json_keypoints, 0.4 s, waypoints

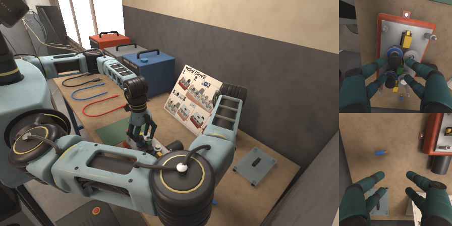R 498 -364 1001, 0 1 -100, -3 100 1, 40, tips 19 -28 131, 19 28 131, -19 28 131, -19 -28 131. L 370 -115 950, 2 -13 -99, 99 14 0, 36, tips 19 26 131, 19 -27 131, -19 -25 131, -19 25 131. Base. Camera 92 -562 1456, 55 60 -58, 76 -65 6
{"right": {"points": [498.5, -364.6, 1121.2, 499.1, -394.1, 1001.0, 497.2, -333.9, 1001.3], "thumb": [18.7, -28.2, 131.0], "index": [18.6, 28.2, 131.3], "middle": [-18.6, 28.2, 131.0], "ring": [-18.6, -28.3, 131.5]}, "left": {"points": [367.5, -99.4, 1069.3, 397.7, -111.4, 950.4, 342.0, -119.6, 950.4], "thumb": [18.6, 26.0, 131.1], "index": [18.6, -26.5, 130.6], "middle": [-18.6, -25.5, 131.1], "ring": [-18.6, 25.5, 130.9]}, "base": [0.0, 0.0, 0.000]}

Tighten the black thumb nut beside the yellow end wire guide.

{"right": {"points": [498.5, -364.7, 1121.1, 499.2, -394.2, 1000.9, 497.2, -333.9, 1001.2], "thumb": [18.7, -28.3, 131.3], "index": [18.6, 28.6, 131.2], "middle": [-18.6, 28.3, 131.2], "ring": [-18.6, -28.4, 131.4]}, "left": {"points": [370.1, -97.7, 1066.1, 400.2, -85.9, 947.2, 365.1, -129.6, 947.2], "thumb": [18.9, 26.4, 131.4], "index": [18.6, -26.4, 130.7], "middle": [-18.6, -25.4, 131.1], "ring": [-18.6, 25.4, 130.9]}, "base": [-0.1, 0.0, 0.000]}
